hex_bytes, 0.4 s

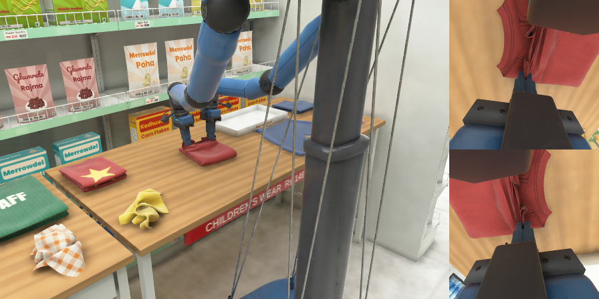R -69 598 1539, -2 99 -13, -58 10 81, 4. L -168 600 1471, 13 99 -4, 56 -11 -82, 4. Base. Camera 1454, -1 40 92, 100 1 0

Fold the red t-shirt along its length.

7FD84B82D82B7FD806EFE7F77BA82D7F18027FEF08800800800
